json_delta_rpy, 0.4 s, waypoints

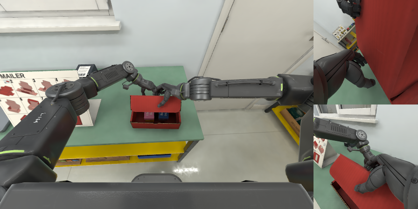R 452 -4 950, -15 59 -79, 95 30 5, 55, tips 14 4 105, 18 72 105, 3 72 105, -11 72 102, -23 74 92. L 572 38 825, -8 -13 -99, 13 98 -14, 50, tips 12 -8 104, 17 -71 105, 3 -71 105, -10 -71 102, -23 -73 92. Base. Head 0 54. Camera 126 0 1364, 58 0 -81, 0 -100 0

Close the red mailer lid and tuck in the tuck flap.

{"right": {"position": {"x": 7.1, "y": -0.4, "z": -6.7}, "rotation": {"roll": 0.0, "pitch": -0.2, "yaw": 0.0}, "grip": 0.47, "thumb": {"thumb_x": -2.0, "thumb_y": 8.0, "thumb_z": 0.0}, "index": {"index_x": 0.0, "index_y": -4.0, "index_z": 0.0}, "middle": {"middle_x": 0.0, "middle_y": -1.5, "middle_z": 0.0}, "ring": {"ring_x": 0.0, "ring_y": -6.0, "ring_z": 0.0}, "little": {"little_x": 0.0, "little_y": -6.0, "little_z": 0.0}}, "left": {"position": {"x": 0.3, "y": -0.2, "z": -0.2}, "index": {"index_x": 0.9, "index_y": 0.3, "index_z": 0.0}, "middle": {"middle_x": 0.1, "middle_y": 0.3, "middle_z": 0.0}, "ring": {"ring_x": 0.0, "ring_y": 0.1, "ring_z": 0.0}, "little": {"little_x": 0.1, "little_y": 0.3, "little_z": -0.2}}, "base": {"forward": -0.2, "left": 0.2, "turn_left": 0.0}, "head": {"pan": -0.1, "tilt": 0.0}}
